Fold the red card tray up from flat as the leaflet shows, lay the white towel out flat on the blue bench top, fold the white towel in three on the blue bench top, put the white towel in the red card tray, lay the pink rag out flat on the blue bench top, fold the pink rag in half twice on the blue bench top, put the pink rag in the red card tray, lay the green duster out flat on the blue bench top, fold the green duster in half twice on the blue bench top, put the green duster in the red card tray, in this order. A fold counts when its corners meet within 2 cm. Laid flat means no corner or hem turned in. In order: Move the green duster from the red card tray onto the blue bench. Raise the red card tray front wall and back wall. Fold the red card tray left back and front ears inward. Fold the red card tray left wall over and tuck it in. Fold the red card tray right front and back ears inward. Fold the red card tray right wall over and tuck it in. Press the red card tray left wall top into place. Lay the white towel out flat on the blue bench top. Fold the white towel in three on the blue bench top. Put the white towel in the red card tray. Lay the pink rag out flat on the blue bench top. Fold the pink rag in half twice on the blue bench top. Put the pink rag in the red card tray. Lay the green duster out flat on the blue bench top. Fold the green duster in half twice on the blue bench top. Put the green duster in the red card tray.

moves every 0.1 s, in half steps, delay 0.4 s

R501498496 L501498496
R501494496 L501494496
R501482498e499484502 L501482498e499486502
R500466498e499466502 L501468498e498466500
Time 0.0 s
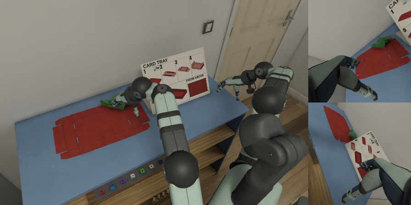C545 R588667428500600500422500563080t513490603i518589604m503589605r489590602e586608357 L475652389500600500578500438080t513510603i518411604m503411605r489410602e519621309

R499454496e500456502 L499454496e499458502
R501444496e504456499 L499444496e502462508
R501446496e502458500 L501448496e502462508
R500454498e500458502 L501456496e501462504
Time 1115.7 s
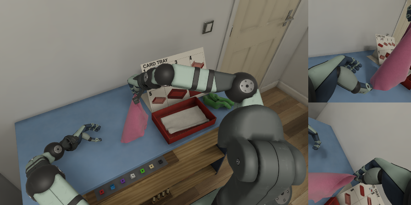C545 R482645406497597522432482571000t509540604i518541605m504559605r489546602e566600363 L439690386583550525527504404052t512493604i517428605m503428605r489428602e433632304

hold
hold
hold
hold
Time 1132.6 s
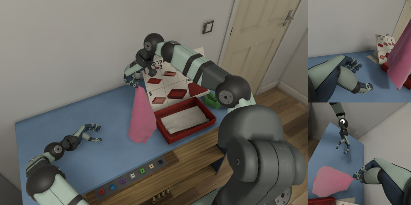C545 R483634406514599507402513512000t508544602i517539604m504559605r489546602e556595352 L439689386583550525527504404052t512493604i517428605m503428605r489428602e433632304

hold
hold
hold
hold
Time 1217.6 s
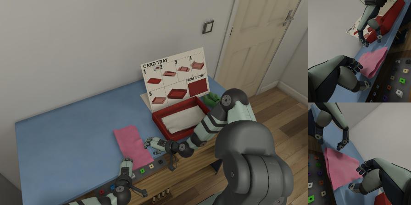C545 R498720381461589523422455544037t512514604i518564605m503564605r489565602e572632378 L474723361498589545503545411038t512486604i518435605m503435605r489435602e420659284

R502514493 L500508498
hold
R501500498
hold
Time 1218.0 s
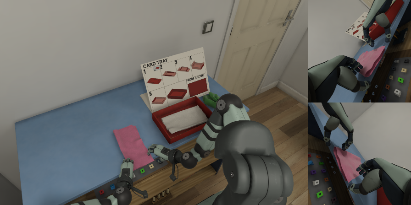C545 R501725377461589525425454548038t512514604i518565605m503565605r489565602e570640381 L475725361499589545503545411038t512486604i518435605m503435605r489435602e421661285

hold
R499504496501498504500 L504502499502500501500
R499508494504498509500 L504506499504500501500
R501512496507500511500 L504510499504500501500
R501512498509500512500e505576511 L506510499504500501500
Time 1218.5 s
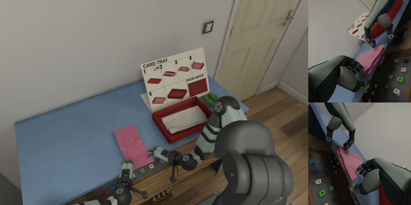C545 R501726376461589525425454548038t512514604i518565605m503565605r489565602e570641381 L474726361499589545503545411038t512486604i518435605m503435605r489435602e421662285

R501512498509500512500e514578507 L505508497504500499500
R501512498507502511500 L503508497506500499500
R500512500507500511500e515558500 L501510498506500500500
R500512500507500511500 L501510498504500501500
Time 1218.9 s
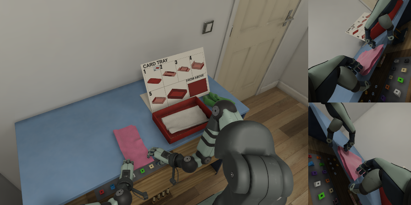C545 R500728376456586527427448545038t512514604i518565605m503565605r489565602e570653383 L475727361498588547503547412038t512486604i518435605m503435605r489435602e421666286

R504510499504500507500e514538497 L501506498
hold
R502506500500500500500
Rm500498500
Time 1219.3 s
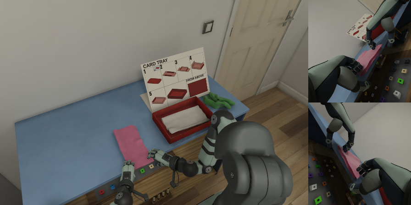C545 R500730376449580532432440542039t512514604i518565605m503565605r489565602e573667383 L475730361498586551503551414038t512486604i518435605m503435605r489435602e422671286

L502502500500500500500t500499500
L502500501t500496500i500504500m500505500r500504500
R500504502t500499500r500501500e511502501 L501498504i500502500m500501500r500505500
L501496506t500499500i500501500r500502500
